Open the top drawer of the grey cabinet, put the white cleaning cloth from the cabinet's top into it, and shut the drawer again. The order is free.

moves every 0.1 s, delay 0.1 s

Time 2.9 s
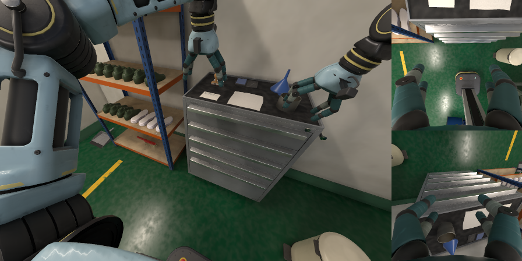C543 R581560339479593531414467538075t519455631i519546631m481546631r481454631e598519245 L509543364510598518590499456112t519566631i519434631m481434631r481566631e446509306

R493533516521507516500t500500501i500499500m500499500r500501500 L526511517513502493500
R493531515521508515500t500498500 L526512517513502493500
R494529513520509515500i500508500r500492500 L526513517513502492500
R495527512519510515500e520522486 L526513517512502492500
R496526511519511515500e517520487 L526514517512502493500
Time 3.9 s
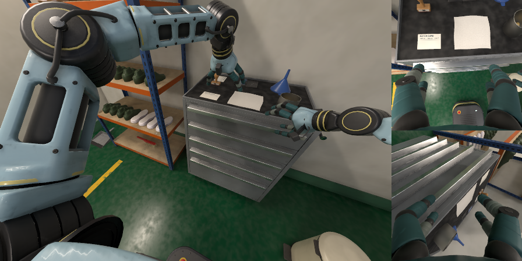C543 R578581351467551580447420529074t519454631i519545631m481544631r481455631e613532235 L531555379528583547587498452112t519566631i519434631m481434631r481566631e452514310

R502520505516516513500 L527518518512502493500e513515509
R505519504515517512500e484489519 L526519518512502493500e513517510
R507519503515519511500e489501519 L526519518512502493500
R510519503514520510500e498516516 L527519518512502493500
R511520501513521510500e504528513 L527519518511502493500e518521509
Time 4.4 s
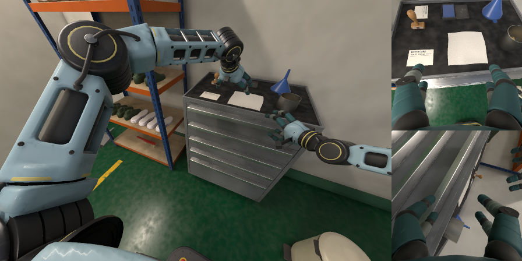C543 R580589353481527594468407521074t519454631i519545631m481544631r481455631e609530241 L542562387536572559586498449112t519566631i519434631m481434631r481566631e458519313

R512520500512521510500e508537511 L528519518511502494500e520523509
R512520498512521510500e509543508 L527520518511501494500
R512520498511522509500e508546507 L526520518511501494500
R513520496511522508500e506550506 L526521518511501494500e524528505
R514519495510522508500e503552506 L526520518511502494500e524531505
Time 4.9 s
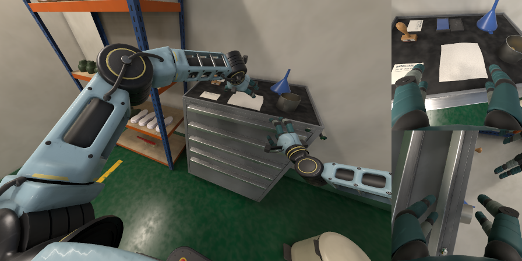C543 R586596354507511599486402512074t519454631i519545631m481544631r481455631e611546244 L554570395543560567585499447112t519566631i519434631m481434631r481566631e466528316

R514519494510522508500 L525520517511502494500
R513518494509520507500e497545505 L523518516510502494500
R510516494508518506500e496541506 L521516514509501495500e523532499
R509513493506516504500e495537502 L517513511508501495500
R507510494504513503500e495530501 L513510508507501496500
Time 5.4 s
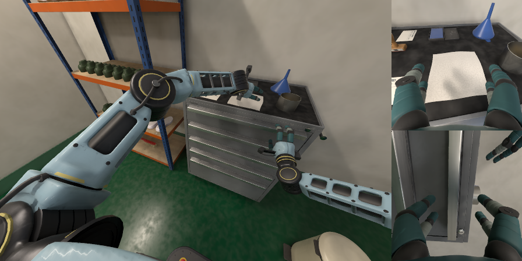C543 R591603352533502594498400503074t519454631i519545631m481544631r481455631e611563245 L563577402548549573584499445112t519566631i519434631m481434631r481566631e475540317

R505507495503510502500e495524501 L509508506
R503505497e496517501 L506505503
R501502498502503501500 L502502501502500499500
hold
hold
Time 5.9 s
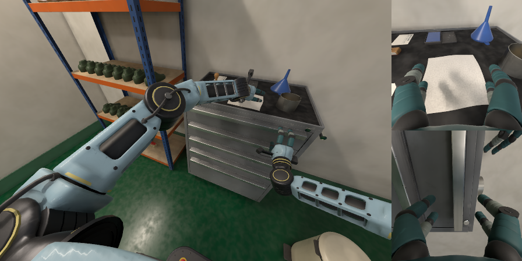C543 R593606350542500591500400500074t519454631i519545631m481544631r481455631e610569245 L566579404550544575583500445112t519566631i519434631m481434631r481566631e479544316

hold
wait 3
R499499499 L497499498
L497499497
R499498499
hold
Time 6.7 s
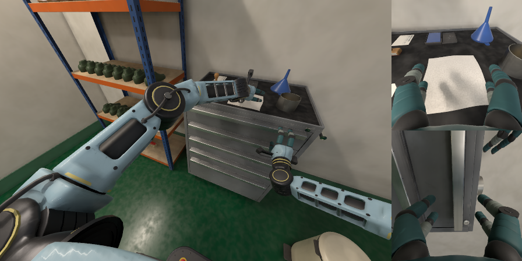C543 R593606350542500591500400500074t519454631i519545631m481544631r481455631e610570245 L566579404550544575583500445112t519566631i519434631m481434631r481566631e478544316

hold
R499499499
hold
Rt500505500i500496500m500496500r500504500 L498500498
R501499504 L498503499
R504499511t500505500 L499507499
R507498518t500505500i500496500m500496500r500504500 L499511500
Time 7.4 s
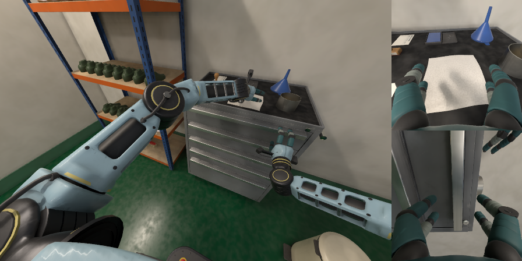C543 R594605351542500591500400500068t519459631i519543631m481542631r481457631e610570246 L566579404550544575583500445112t519566631i519434631m481434631r481566631e478544316

R509498521t500505500i500496500m500496500r500504500 L500514500
R509498521t500505500i500496500m500496500r500504500 L500514500
R508498519t500505500i500496500m500495500r500504500 L500512500
R506498515t500505500i500495500m500495500r500505500 L499510499
R504498511t500505500m500495500 L499507499
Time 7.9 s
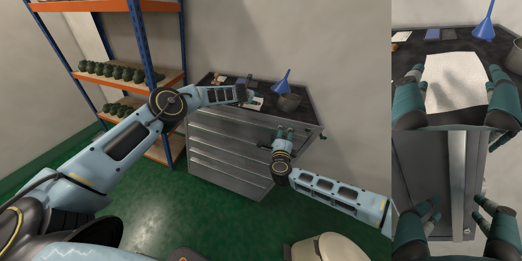C543 R597605359542500591500400500055t519466631i519538631m481536632r481462631e607570249 L567585405550544575583500445112t519566631i519434631m481434631r481566631e480548316

Rt500505500i500495500m500495500r500505500
R501499502t500505500i500495500m500495500r500505500
R500499500t500505500i500495500m500495500r500505500
Rt500505500i500495500m500494500r500505500
Rt500505500i500494500m500494500r500506500
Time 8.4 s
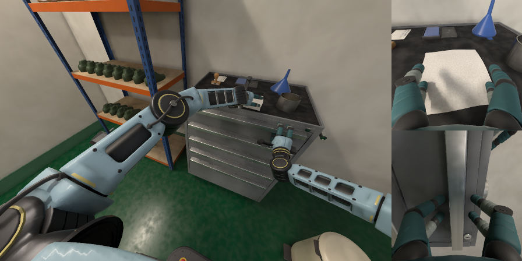C543 R598605362542500591500400500041t519473631i519531632m481530632r481469632e606570250 L567586405550544575583500445112t519566631i519434631m481434631r481566631e481549315

Rt500505500i500494500m500494500r500506500
Rt500505500i500494500m500494500r500506500
Rt500505500i500494500m500494500r500506500
Rt500505500i500494500m500494500r500506500
Rt500505500i500494500m500494500r500506500
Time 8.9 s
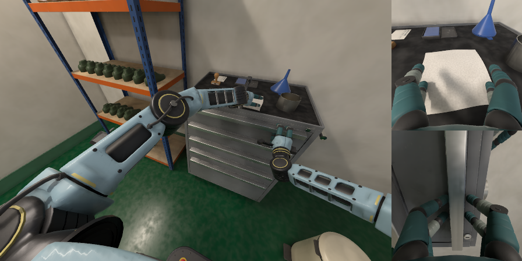C543 R598605362542500591500400500026t519481631i519523632m481521632r481477632e606570250 L567586405550544575583500445112t519566631i519434631m481434631r481566631e481549315

Rt500505500i500494500m500494500r500506500
Rt500505500i500494499m500499499r500506499
Rt500505500i500498499r500506499
Rt500505500r500506500
Rt500505500r500505500
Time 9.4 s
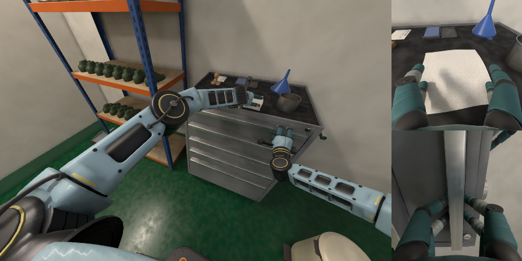C543 R598605362542500591500400500014t519488631i519518632m481519631r481486631e606570250 L567586405550544575583500445112t519566631i519434631m481434631r481566631e481549316

Rt500505500r500505500 L498500498
Rt500500499i500499500r500505500 L498501498
Rm500499500r500505500 L498502498
Rt500502499r500501499 L498503498
Rt500508498i500491497m500491498r500507497 L498503498
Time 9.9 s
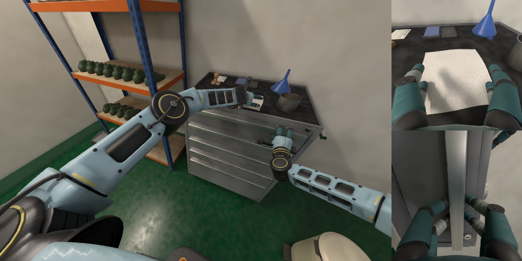C543 R598605362542500591500400500013t519490631i519520632m481520631r481491632e606570250 L567587405550544575583500445112t519566631i519434631m481434631r481566631e481549315

Rt500512496i500483494m500484494r500514493 L498503498
Rt500514494i500479491m500479491r500518490 L498503498
Rr500517491
Rm500481492
R499499498499500500500r500515492
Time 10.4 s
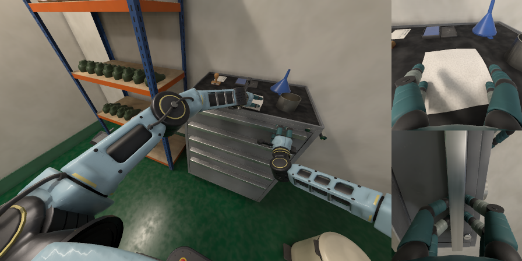C543 R598605362542499591500400499007t519494630i519517631m481518631r481493630e606571250 L567587405550544575583500445112t519566631i519434631m481434631r481566631e481550316

hold
hold
R497499495 Lt500495500i500505500m500505500r500495500
R495499491
R493499486 Lt500495500i500505500m500505500r500494500
R490499480 Lt500495500i500505500m500507501r500493501
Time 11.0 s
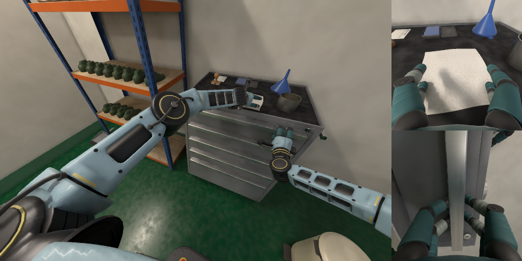C543 R598605360542499591499400499007t519494630i519518631m481518631r481493630e606571249 L567587405550544575583500445106t519561631i519439631m481435630r481565630e481549315

R488499474 Lt500495500i500505500m500508501r500492501
R485499469 Lt500496500i500504500m500508501r500492501
R484499466 Lt500496500i500504500m500507501r500493501
R483499463 Lt500496500i500504500m500507501r500493501
R482499462 Lt500496500i500504500m500507501r500493501
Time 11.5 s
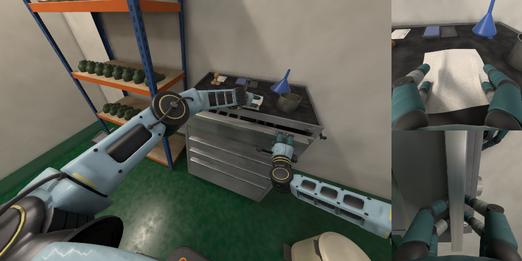C543 R593605349541499591499400499007t519494630i519517631m481517631r481493630e610571244 L567587405550544575583500445093t519554631i519445631m481441630r481558631e481549316

R482499461e509498486 Lt500496500i500504500m500507501
R482499461 Lt500496500i500504500m500507501r500494501
R482499461 Lt500496500i500504500m500507501r500494501
R482499461 Lt500496500i500504500
R481499461 Lt500495500i500504500m500506500r500494500
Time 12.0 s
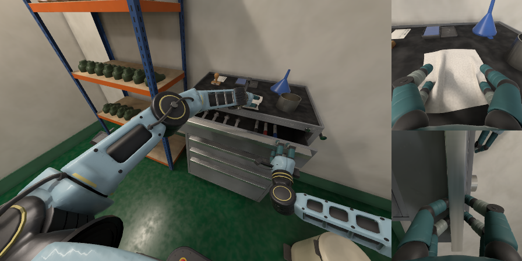C543 R586605334541499591499400499007t519494630i519517631m481517631r481493630e614572238 L567587405550544575583500445081t519548631i519451631m481446631r481554631e481550316

R481499461 Lt500495500i500504500m500501500r500499500
R482499461e504502490 Lt500495500i500504500r500501500
R483499464 Lt500495500i500504500
R485499467 Lt500495500i500504500
R487499473 Lt500495500i500504500r500501500
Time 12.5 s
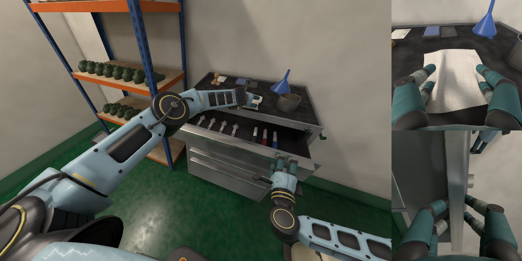C543 R579605319541499591499400499007t519494630i519517631m481517630r481493630e616573233 L567587405550544575583500445068t519540631i519456631m481447631r481553631e481550316

R489499477 Lt500495500i500504500
R491499482 Lt500495500i500505500
R493499486 Lt500495500i500505500
Lt500495500i500505500
Lt500495500i500505500
